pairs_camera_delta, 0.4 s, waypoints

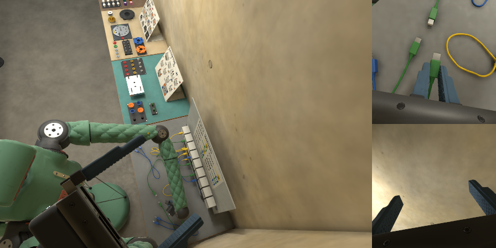R -26 73 245, 76 -54 36, 56 82 5, 110. L -119 561 1437, -46 8 89, 66 -64 40, 15. Base. Camera 2463, 10 -45 -89

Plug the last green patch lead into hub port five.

R: position x=+0 y=-2 z=+1 rotation rx=-0.1 ry=+0.0 rz=+0.0 | L: position x=+16 y=-33 z=+5 rotation rx=+3.0 ry=-13.6 rz=-26.6 grip=-15 | base forward=+0 left=+0 turn_left=+0.0
